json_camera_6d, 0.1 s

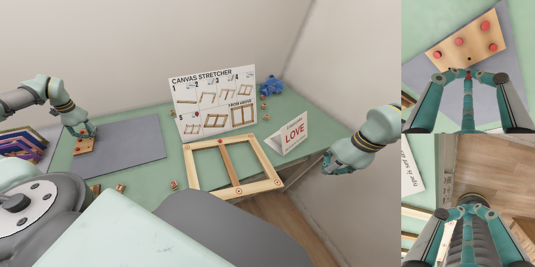R 438 127 507, 0 66 75, 2 75 -66, 0, tips 0 -6 146, 4 3 147, -5 2 147. L -515 2 678, 0 66 75, -34 -70 63, 10, tips 0 14 146, 11 -6 146, -11 -6 146. Base. Head 27 48. Camera 1419, 0 -66 -75
{"right": {"position": [0.438, 0.127, 0.507], "rotation": [1.000, -0.016, 0.014, 0.021, 0.751, -0.660], "gripper": 0.000, "thumb": [0.000, -0.006, 0.146], "index": [0.004, 0.003, 0.147], "middle": [-0.005, 0.002, 0.147]}, "left": {"position": [-0.515, 0.002, 0.678], "rotation": [-0.941, 0.252, -0.224, -0.337, -0.703, 0.626], "gripper": 0.010, "thumb": [0.000, 0.014, 0.146], "index": [0.011, -0.006, 0.146], "middle": [-0.011, -0.006, 0.146]}, "base": [0.000, 0.000, 0.000], "head": [0.470, 0.840]}

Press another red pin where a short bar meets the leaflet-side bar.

{"right": {"position": [0.439, 0.128, 0.507], "rotation": [1.000, -0.015, 0.014, 0.021, 0.751, -0.660], "gripper": 0.048, "thumb": [0.000, 0.023, 0.124], "index": [-0.031, -0.018, 0.110], "middle": [0.032, -0.018, 0.109]}, "left": {"position": [-0.458, 0.013, 0.658], "rotation": [-0.944, 0.247, -0.220, -0.331, -0.703, 0.630], "gripper": 0.000, "thumb": [0.000, -0.001, 0.138], "index": [-0.009, 0.006, 0.133], "middle": [0.008, 0.005, 0.133]}, "base": [0.000, 0.000, 0.000], "head": [0.470, 0.840]}
